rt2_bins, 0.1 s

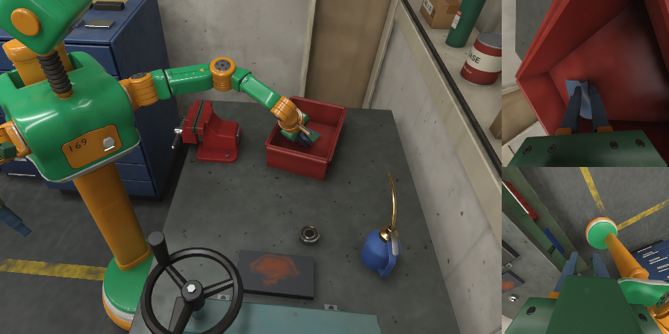R 261 -208 186, -2 14 -99, -98 -17 0, 30. L 341 562 38, -7 56 -82, 8 -82 -57, 15. Camera 876 -102 771, -54 44 -72, 64 77 0

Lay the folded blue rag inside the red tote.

0 128 128 128 128 128 128 161 127 131 129 126 127 128 121
